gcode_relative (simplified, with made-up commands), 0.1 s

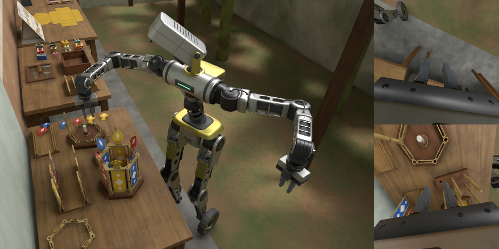R 391 -419 248, 0 -1 -100, -89 45 0, 29. L 219 612 342, 0 0 -100, 26 97 0, 27. Base. Camera 1058 740 1233, -62 -46 -63, -63 77 5

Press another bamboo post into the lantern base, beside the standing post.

T1 G91 G1 X-4.6 Y18.2 Z-1.0
